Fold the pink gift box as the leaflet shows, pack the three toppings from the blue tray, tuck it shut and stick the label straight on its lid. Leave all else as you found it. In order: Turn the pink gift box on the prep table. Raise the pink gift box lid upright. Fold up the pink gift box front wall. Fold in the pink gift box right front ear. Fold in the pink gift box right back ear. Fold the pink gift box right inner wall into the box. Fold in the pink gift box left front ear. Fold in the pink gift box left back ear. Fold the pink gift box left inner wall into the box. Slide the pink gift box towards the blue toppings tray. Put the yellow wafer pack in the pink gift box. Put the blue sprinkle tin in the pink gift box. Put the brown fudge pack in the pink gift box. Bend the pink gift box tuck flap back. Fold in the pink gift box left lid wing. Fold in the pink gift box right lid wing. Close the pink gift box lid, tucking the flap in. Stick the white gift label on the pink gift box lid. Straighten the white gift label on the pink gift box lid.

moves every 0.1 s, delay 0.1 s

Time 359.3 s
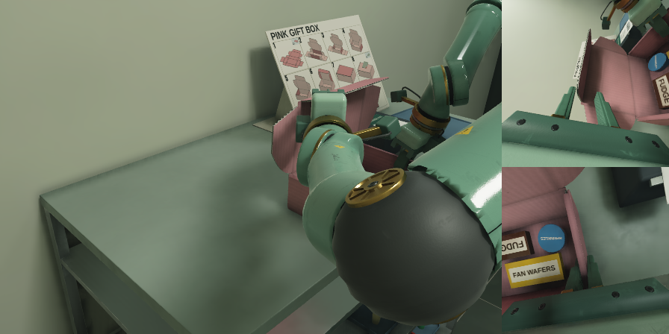C527 R578609457479595522572500569009e633518488 L531561425512506599506600493036e524535302

L486501486489502487496
L485503490489502487500
L486505491489502487496
L487506492489501487500
L488507494489501487496
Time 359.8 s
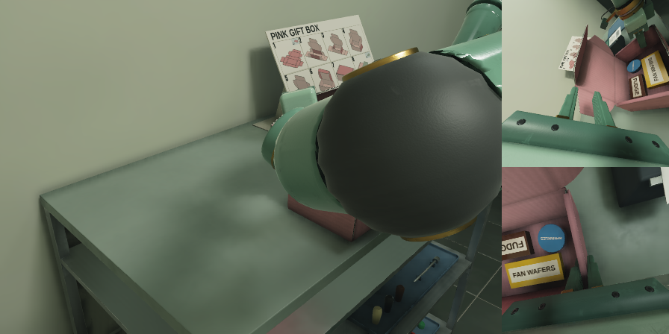C527 R578609457479595522572500569009e633518488 L524563420517521596527593475028e521521302

L488509496489502487500
L488509497488502487496
L489509497488502487500
L489509497488501487496
L489509499489501487500
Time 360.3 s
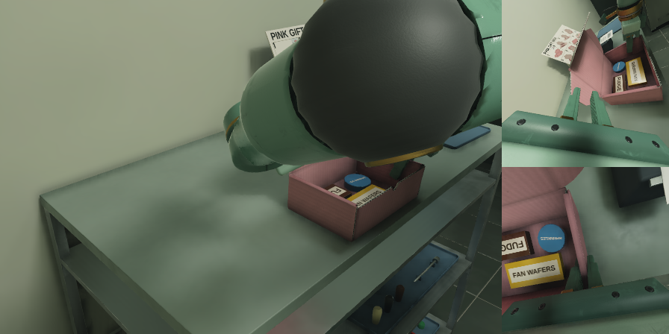C527 R578609457479595522572499569009e633518488 L517568417527535590547577456016e517513306

L488509501489501487495
L487509502488502487500
L486510503488502487496e492497523
L486511504489501488500
L487512505489501488495
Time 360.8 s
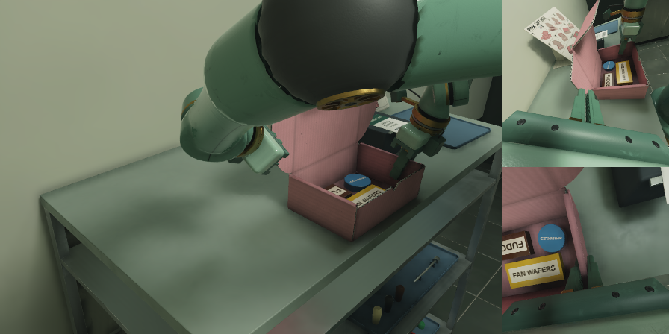C527 R578609457479595523572499569009e633518488 L510573418539546580561552440005e513510317

L487511506489502487500e494505530
L488512507489502487500
L489511508489501488500
L492511511489501488500e498513535
L496512516489501488500
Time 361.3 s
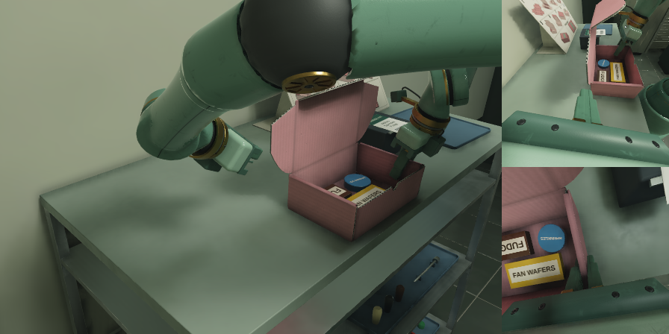C527 R578609457479595522572500569009e633518488 L503579422553550568568522431000e510512333

L502512519490501489500
L508510519492501491500
L512507517495500494500
L514503516
L511500512500500500500
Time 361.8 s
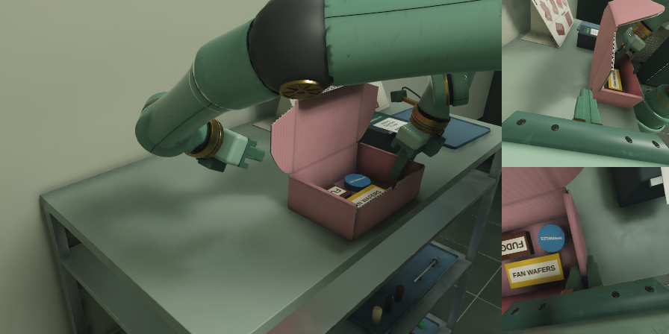C527 R578609457479595522572500569009e633518488 L506585432563550560569500428000e512519351

L506500505
L502500501
hold
hold
L504499497
L508499493
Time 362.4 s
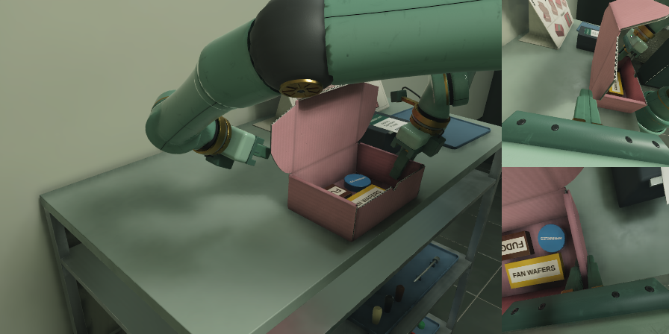C527 R578609457479595522572500569009e633518488 L509585434563550560569500428000e512519352

L510499489
L512500486
L515500486500499500500
L518499487500497500500
L521498491500496500500
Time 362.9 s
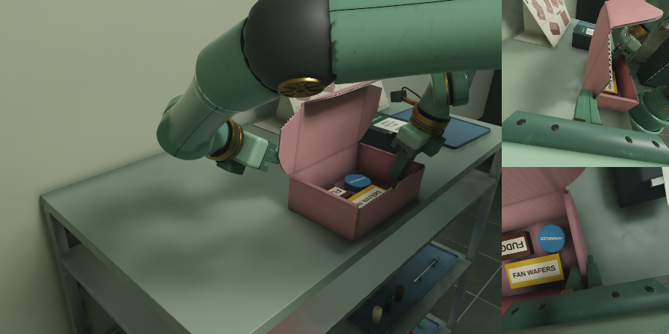C527 R578609457479595522572500570009e633518488 L514585428562550561570500428000e511516344

L523497496500495499500
L524497502500494499500
L523498505500493500500
L521499509500492500500
L518499512501491499500
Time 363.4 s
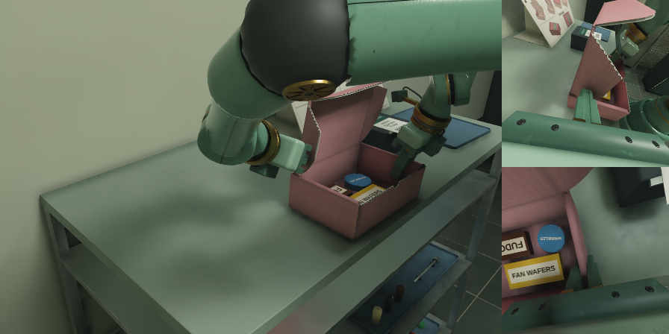C527 R578609457478595522572501570009e634518489 L525584427555550567577500437000e510514334

L515499515501491499500
L512499516500491500500
L509499515500493500500
L506500513500495499500
L504500508
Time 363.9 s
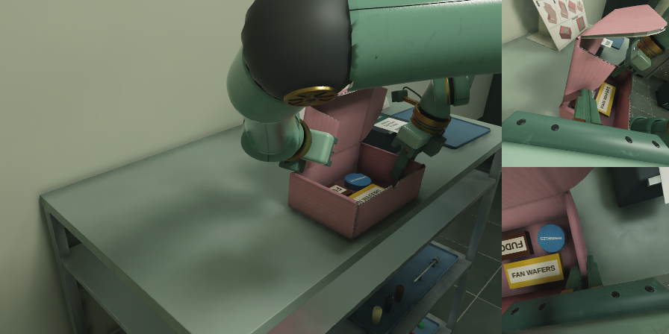C527 R578609458479595522573500569009e634518489 L532584434543550575587500451000e510515334

L502500504
hold
hold
L498500495500502501500
L494499489499503501500
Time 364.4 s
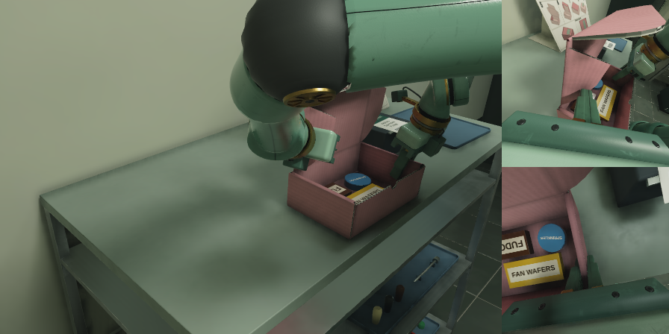C527 R578609458479595523573500568009e633518489 L533584436541550576588500453000e510515335

L491499484498504501500
L490500481496506502514
L490501480493507505510
L491502480490508507524e500480502
L494503482489509508500
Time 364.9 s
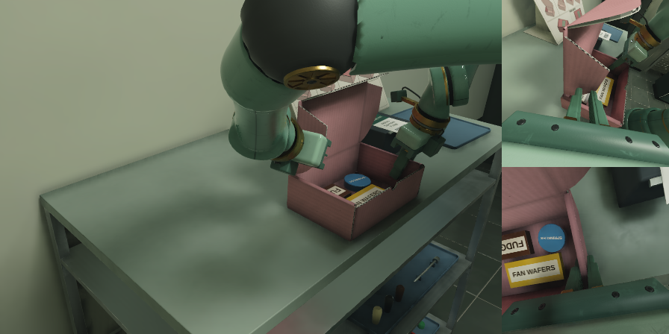C527 R578609457479595523572499569009e633518488 L528585426545558568583500444010e510508332

L497504485489508508525e500482509
L501505490488507509500e500483513
L505506493488507510519
L506507495489507510500e501482521
Re500499500 L506508496489506510513e502485522
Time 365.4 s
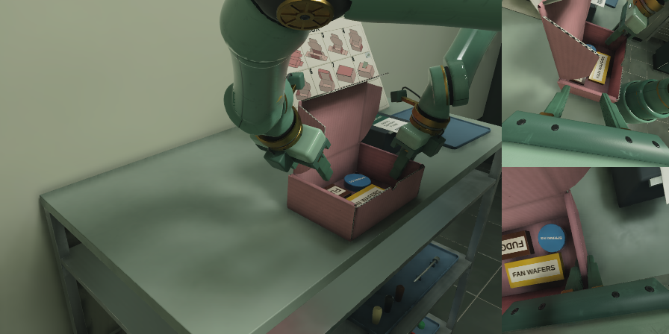C527 R578609457479595523572499569009e633518489 L528587420542577548574501433062e511498339

L506510498489505509500
L507510500491505509505e504489526
L507513500493503507500
L505511503495502506500e502500517
L503506502
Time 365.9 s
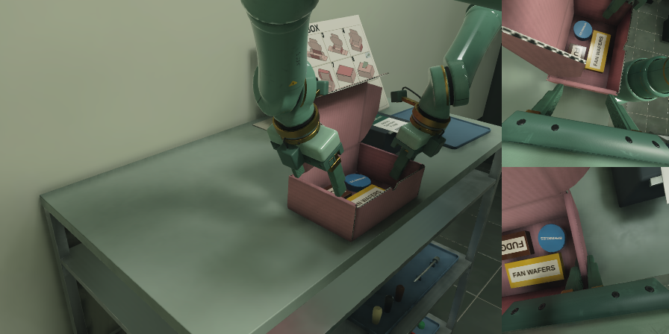C527 R578609457479595523572500569009e633518489 L532593420533589531569500427080e512494351

hold
hold
L500500499499500500500
L500500500
hold
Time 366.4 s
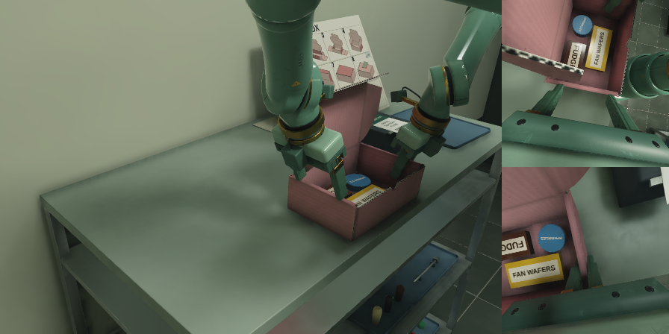C527 R578609457479595523572500569009e633518489 L532594420531591529568500427080e513494352

hold
hold
L502504500
L503508501e499508501
L502508501
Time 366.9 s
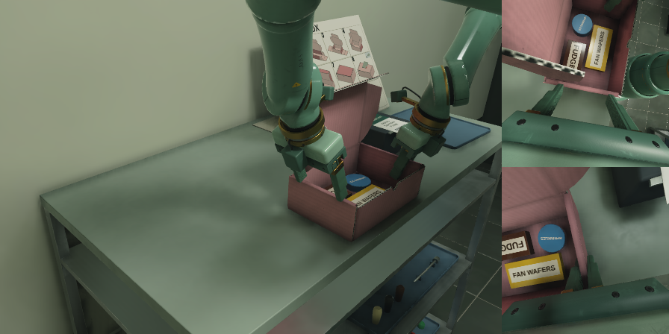C527 R578609457479595523572500569009e633518489 L533596420531591529568500427080e512495353

L501507500
L501507500e498510497
L499505500
L499507500
L500508500e498509500
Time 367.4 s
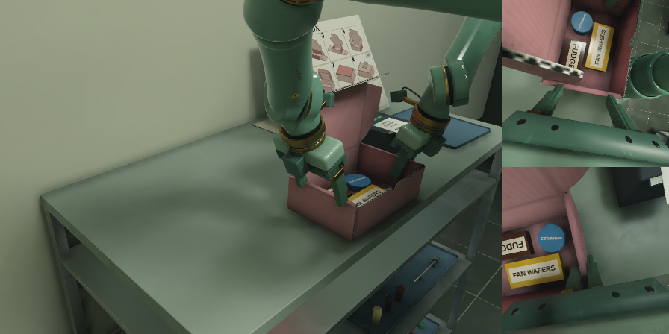C527 R578609457479595523572500569009e633518488 L533598420531590529568500427079e512499352

L499508500
hold
hold
hold
hold
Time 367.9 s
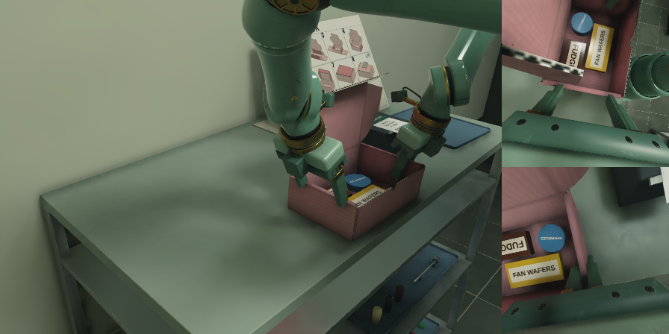C527 R578609457479595522572500569009e633519489 L533598420532590530568500426079e511501350

R500500501500500500519
hold
hold
hold
R498498500
R499490500
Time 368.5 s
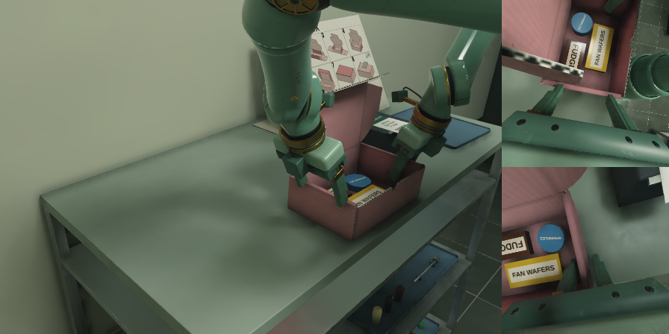C527 R578609457479595523572500569028e633519489 L533598420532590530568500426079e511501350

R500481500
R500474501500499500505
R500470502500497500500
R503470505499491499497
R506475507499485498496
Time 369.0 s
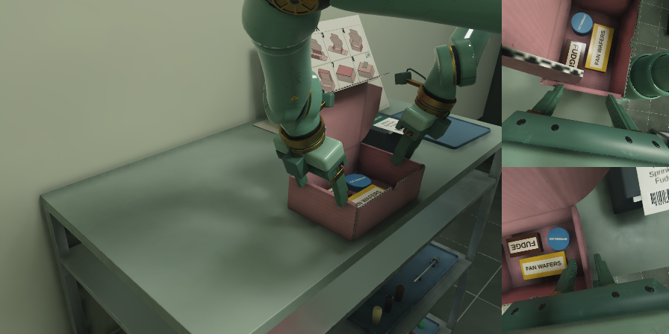C527 R579596458478595522569500572033e637509492 L533598420532590530568500426079e511501350

R507482509499482499500
R507489509500482499497
R506494510500482500500
R505495510500482500495
R506496510500482500500
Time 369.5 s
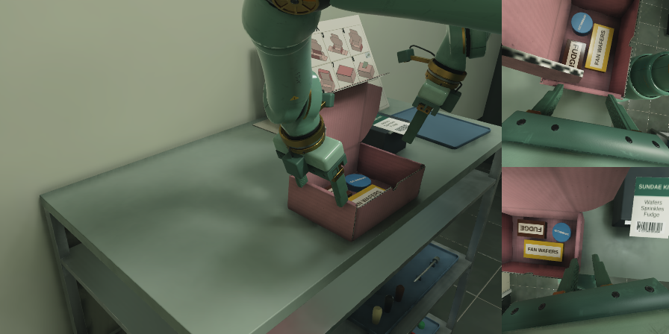C527 R582589462474595514545500589026e647506497 L533598420532590530568500426079e511501350

R505496509500483500495
R505497509500482499500
R504497509500482499497
R504498509500482500500
R504498509500482501497
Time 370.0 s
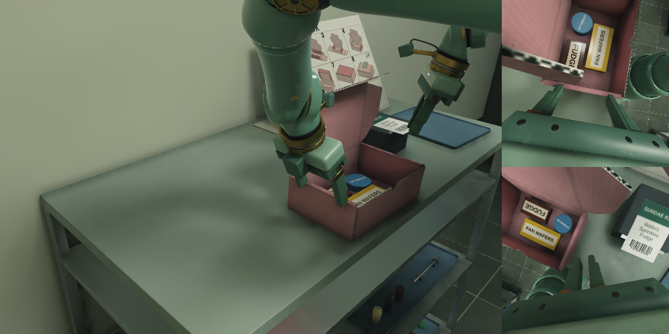C527 R586586467471596504513500599013e658506500 L533598420532590530568500426079e511501350

R504498509499483502500
R503498510499483504500
R502499512498483505500
R502499513498483505497
R501499513498483506500
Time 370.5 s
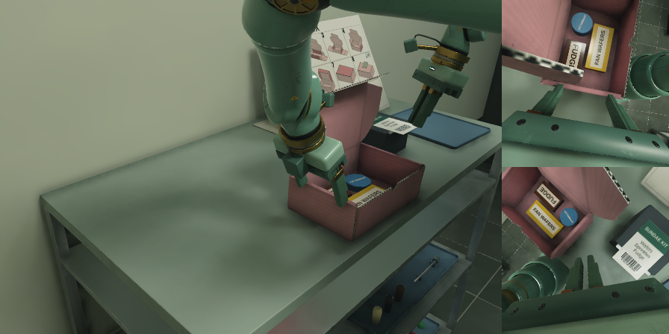C527 R588585472466594492480501598010e669508502 L533598420532590530568500426079e511501350

R501500513497483506495
R499500513497483506500
R497499513498483506500
R495499512498484506500
R493500511497484506500
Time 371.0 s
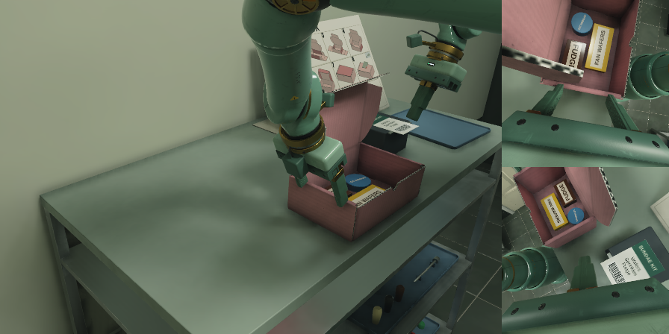C527 R588585479461589476450501586000e677513502 L533598420532590530568500426079e511501350

R491500512494486509500
R488499513491490511500
R486499516490491511500e495517498
R483499517490491512500
R477499516489493512500
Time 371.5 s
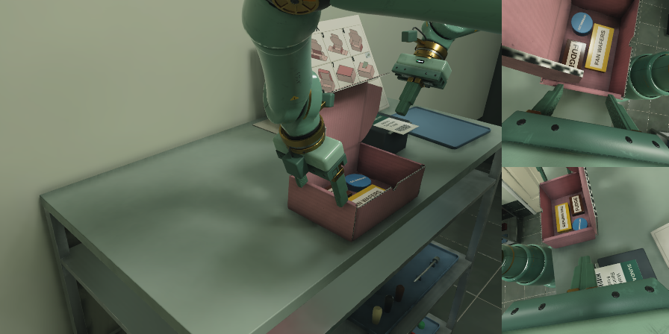C527 R583584486455577456431501572000e677521501 L533598420532590530568500426079e511501350

R472500514488496512500e476530493
R470500505490498510500e476531491
R472501494493500506500e479527490
R476500487497501503500
R482500486e490512494
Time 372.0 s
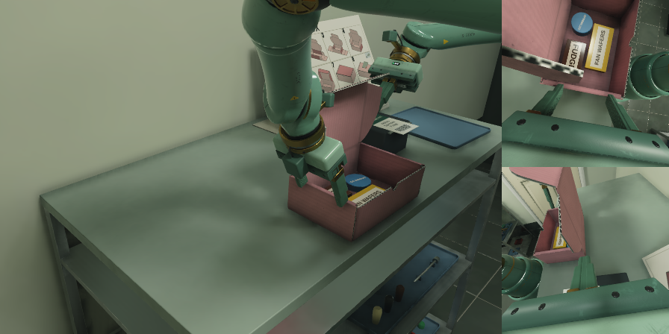C527 R569584490446558439425500567000e665536497 L533598420532590530568500426079e511501350

R490500492
R496500498500500500500
hold
hold
hold
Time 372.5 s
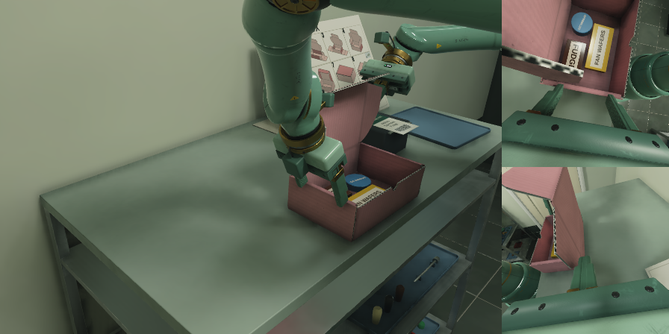C527 R565584486445557439426500567000e662539496 L533598420532590530568500426079e511501350

hold
R499502501
hold
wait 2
R502501497
R505501494
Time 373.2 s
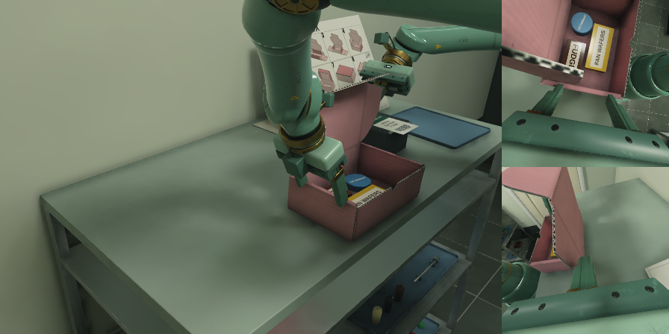C527 R565584486445557439426500567000e662539496 L533598420532590530568500426079e511501350

R510501490
R512501487
R513503485
R512503483
R507502480
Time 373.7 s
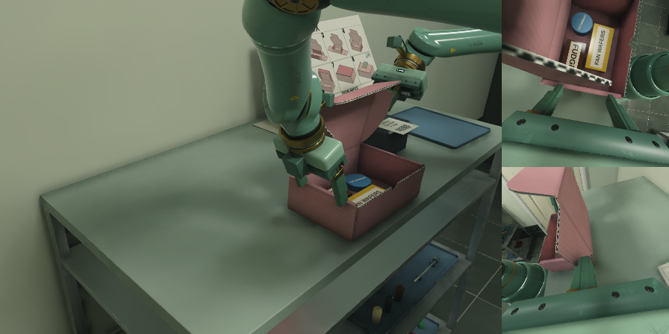C527 R571585479445557440426499567000e669540496 L533598420532590530568500426079e511501350

R503502478
R498501477
R493500478
R488500480e490499500
R485500482
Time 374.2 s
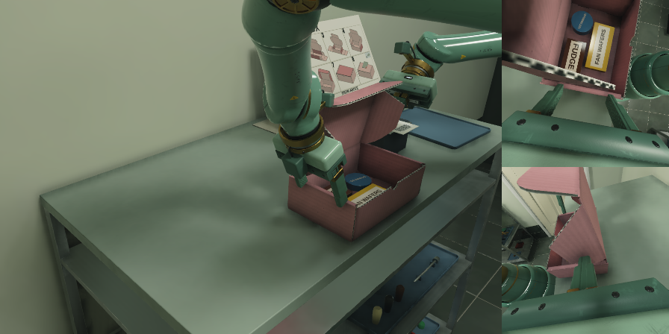C527 R570586468445557440426499567000e672541496 L533598420532590530568500426079e511501350

R483499485
R483499488
R484499492
R487500495
hold
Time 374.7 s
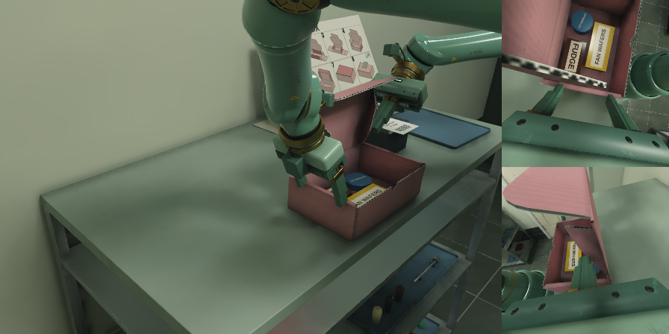C527 R563585462445557439426500567000e665541495 L533598420532590530568500426079e511501350

R496500499
hold
hold
R496501500
R494501500
L500508500
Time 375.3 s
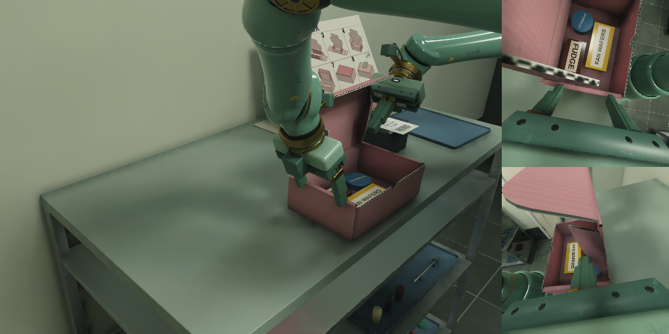C527 R562585462445557439426500567000e663541495 L533598420531590530568500427079e511501350

hold
hold
R504501501
R513501505
R521499511
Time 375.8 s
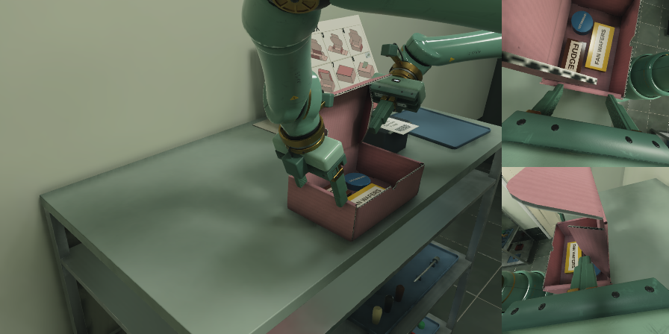C527 R563585462445557439426500567000e664541495 L533598420532590530568500427079e511500350

R526494516501500499514
R524484518503500497508
R519473517505500496509
R509465512506501494500e506468510
R499461507507502493519
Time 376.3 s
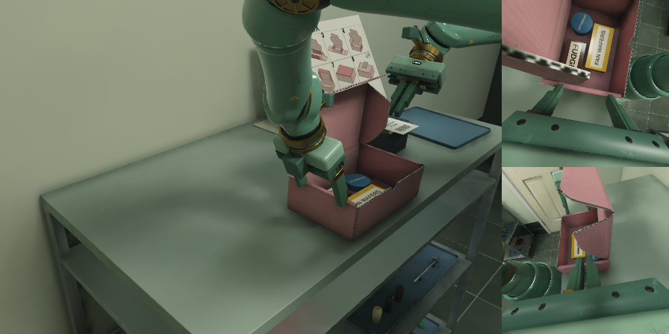C527 R575576470447563443426499567014e675535498 L533598421532590530568500427079e511501350

R494460505507502492500
R492460504508501492510
R487461501509501491500
R482464497509502491508
R475469492510502490500
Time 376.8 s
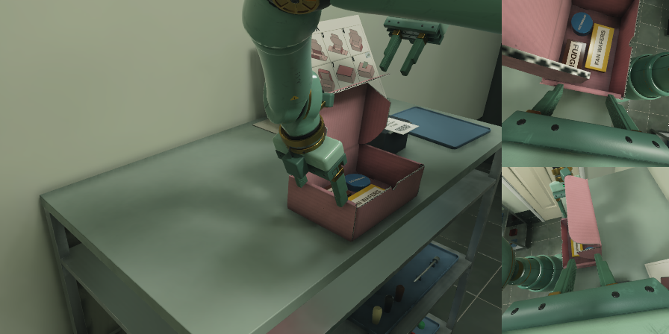C527 R570553471457579457429500570043e665513501 L533598421532590530568500427079e511501350

R470474488510502490504e453463489
R468485484509502491500
R467494482508502492503
R466500479508501492500
R466503477507501493500
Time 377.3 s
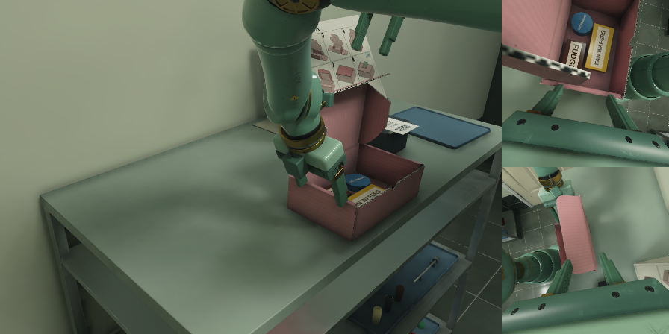C527 R555546463470591471431500572050e645501495 L533598421532590530568500427079e511501350

R470507479506501495500
R475510482504501496500
R481515487503500498500
R487517491
R493511496500500500500
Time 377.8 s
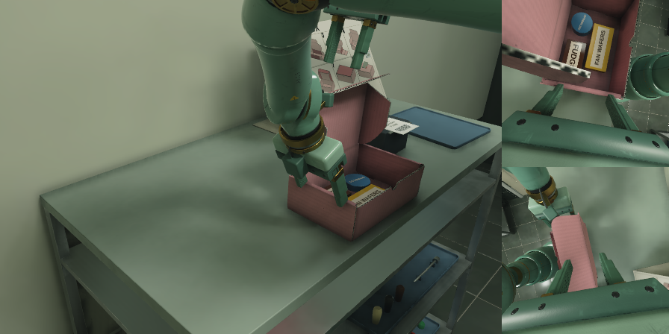C527 R542551453477595479431500573050e625498483 L533598421532590530568500427079e511501350

hold
hold
R499505500
R499509498
R501511496500499500500
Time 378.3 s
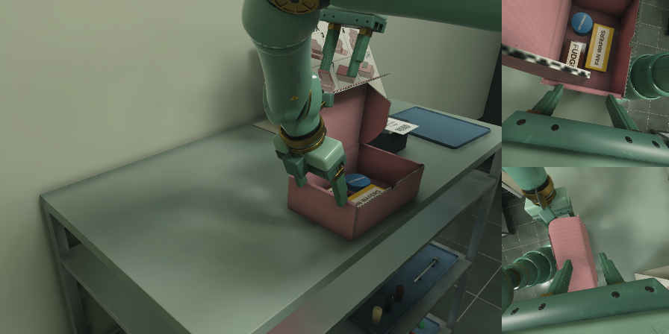C527 R541554452477595479432500573050e623500481 L533598421532590530568500427079e511501350

R504511495e502501503
R507511493
R510512491
R510511490501500501500
R510512489503499502504
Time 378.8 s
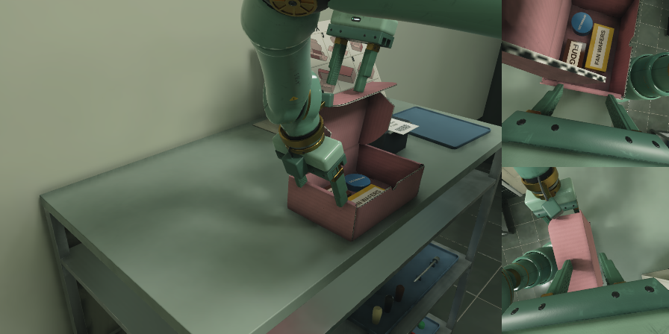C527 R544559448477595479431499573050e625502483 L533598420532590530568500427079e511501350

R509511490503500503500
R509511491503500503500
R509512492504500503500
R509513492505500504500
R508513492505500504500
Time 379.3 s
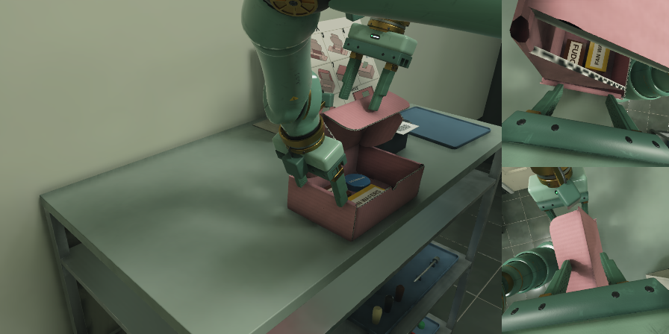C527 R550565443471595485431490572054e627502486 L533598420532590530568500427079e511501350

R507514492505499504500
R507515493505499505500
R507516493505500505504
R507516494506500505500
R506517494507500505500
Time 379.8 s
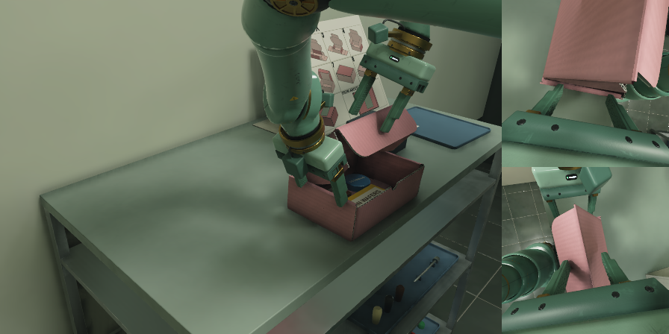C527 R554572438462592493433478571058e628503486 L533598420532590530568500427079e511501350

R506517495507500506500
R505516496507500506500
R504516497507500506500
R502514498507500506503
R501512499506500505500
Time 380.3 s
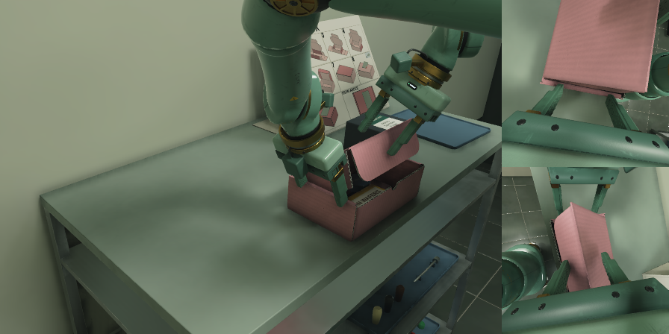C527 R558580435452588504436462567058e626506485 L533598420532590530568500427079e511501350

R500509500504500503494
R499505501503500502500
hold
hold
hold
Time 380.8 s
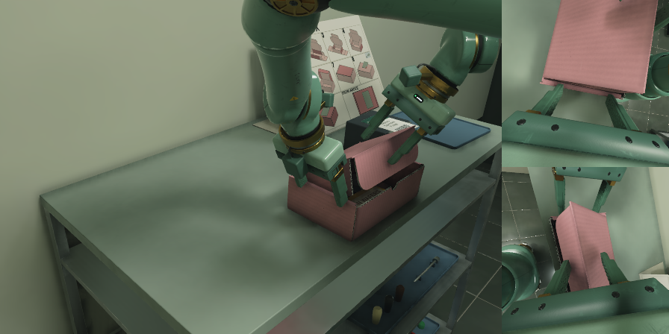C527 R558583434448585509438456565056e625509484 L533598420532590530568500427079e511501350

hold
R498502502
R498504501
R498505501502500501500
R499505501502500502500
R499505501502500502500
R499506501502501502500
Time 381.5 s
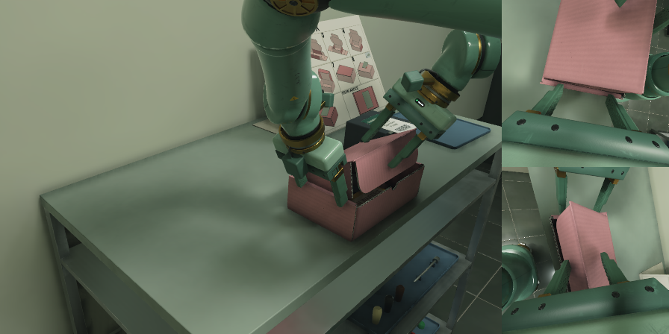C527 R559585433447584510439454564056e624511484 L533598421532590530568500427079e511501350

R498506501
R499507501502500501497
R499507501502500501508
R499507501
R499507501
